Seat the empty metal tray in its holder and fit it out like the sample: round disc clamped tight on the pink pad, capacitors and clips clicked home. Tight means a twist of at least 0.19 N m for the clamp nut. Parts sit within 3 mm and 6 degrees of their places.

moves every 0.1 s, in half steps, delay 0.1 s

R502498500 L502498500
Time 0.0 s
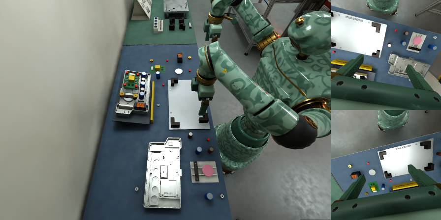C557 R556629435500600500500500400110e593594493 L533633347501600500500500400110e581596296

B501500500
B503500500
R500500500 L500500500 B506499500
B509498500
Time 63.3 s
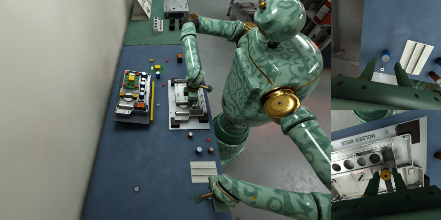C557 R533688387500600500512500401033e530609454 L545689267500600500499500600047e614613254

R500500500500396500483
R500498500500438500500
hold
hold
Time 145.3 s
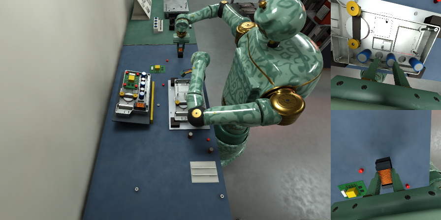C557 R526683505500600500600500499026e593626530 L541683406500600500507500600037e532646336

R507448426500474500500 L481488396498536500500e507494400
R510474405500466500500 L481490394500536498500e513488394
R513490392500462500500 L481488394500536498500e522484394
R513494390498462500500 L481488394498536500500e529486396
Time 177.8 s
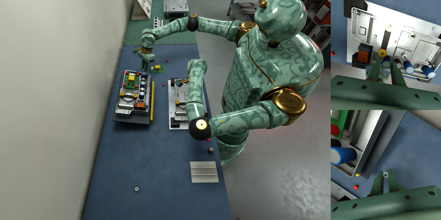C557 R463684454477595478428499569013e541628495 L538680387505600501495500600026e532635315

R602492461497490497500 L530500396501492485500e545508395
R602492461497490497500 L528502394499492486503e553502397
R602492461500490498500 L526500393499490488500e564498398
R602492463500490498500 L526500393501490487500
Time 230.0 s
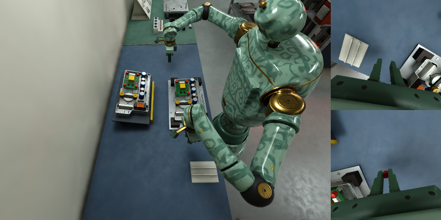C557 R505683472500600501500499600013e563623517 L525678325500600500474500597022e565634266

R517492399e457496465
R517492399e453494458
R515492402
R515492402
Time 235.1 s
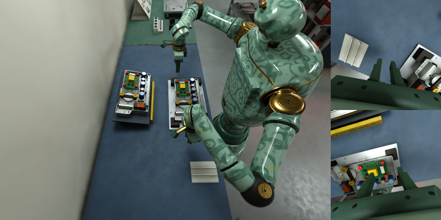C557 R515662433499600499500501600058e546613500 L525678325500600500474500597022e566634266

R501464565
R501494545
R500514525
hold
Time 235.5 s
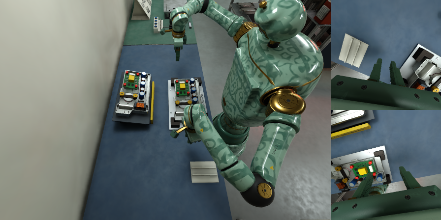C557 R516653448500600499500501600068e555609509 L525677325500600500474500597022e566634266

R500502502
hold
hold
hold
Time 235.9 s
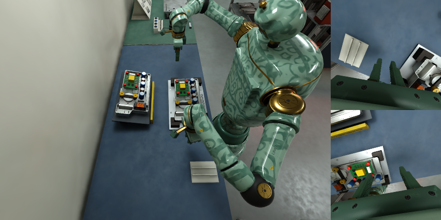C557 R515655450500600500500500600068e555610509 L525678325500600500474500597022e565634266

hold
R502500500
hold
hold
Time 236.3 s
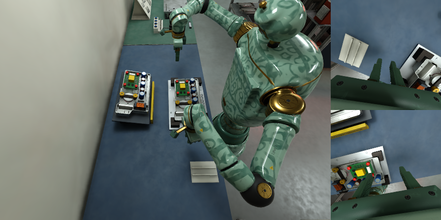C557 R515655450500600500500500600068e555610509 L525678325500600500474500597022e565634266

hold
hold
hold
hold
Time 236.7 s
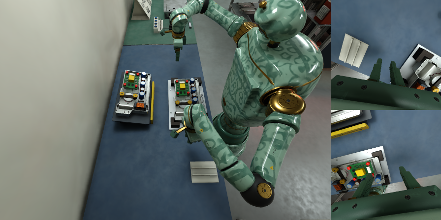C557 R515655450500600500500500600068e555610509 L525678325500600500474500597022e565634266

done
